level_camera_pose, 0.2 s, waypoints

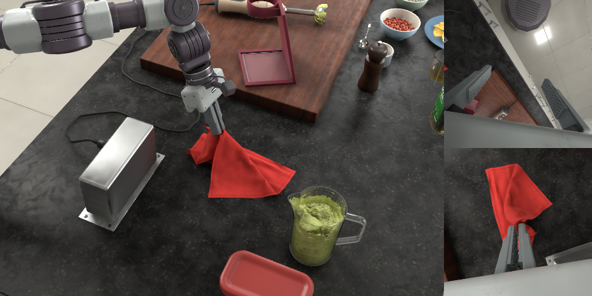R 17 941 892, 30 91 -29, -48 -12 -87, 6. L -359 708 1266, 0 100 0, -36 0 93, 104. Camera 1025, 2 74 67, 100 -2 0
R504735473530591471452488413006 L410677566500600500464500593104

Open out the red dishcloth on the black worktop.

R507744479531590470452488413007
